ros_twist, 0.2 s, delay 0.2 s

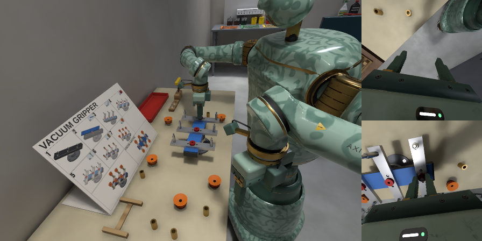R 367 -115 106, 1 0 -100, -35 -94 0, 19. L 361 356 182, 0 -1 -100, -98 -22 0, 74. Base. Camera 545 597 566, -10 -83 -55, -98 17 -7

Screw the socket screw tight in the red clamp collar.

right_twist: {linear: {x: -0.002, y: -0.002, z: -0.004}, angular: {x: -0.01, y: 0.00, z: 1.98}}
right_gripper: {position: 0.019}
left_twist: {linear: {x: 0.000, y: 0.000, z: 0.000}, angular: {x: 0.00, y: 0.00, z: 0.00}}
left_gripper: {position: 0.074}
cmd_vel: {linear: {x: 0.000, y: 0.000}, angular: {z: 0.00}}
